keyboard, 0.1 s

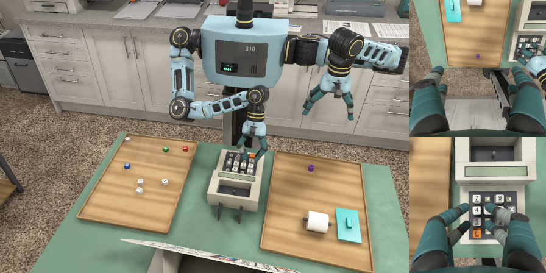R 137 825 834, -10 91 -41, -97 0 23, 25, tips 19 -21 131, 19 20 131, -19 21 131, -19 -21 131. L 359 609 806, 0 100 0, -97 0 24, 112, tips 19 66 131, 19 -66 131, -19 -66 131, -19 66 131. Base. Camera 909, -2 66 75, 100 4 0

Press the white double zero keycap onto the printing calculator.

R> a17 r4 s3 q1 z3
